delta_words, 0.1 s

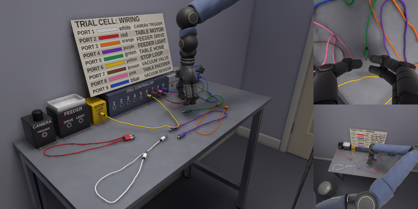R 131 451 1024, 0 100 1, 32 1 -95, 15, tips 0 -20 159, 15 18 160, -15 18 160. Camera 505, 0 41 91, 100 0 0

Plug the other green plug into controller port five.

R right 11 down 18 away 1 open 1t500500500i500500500m500500500
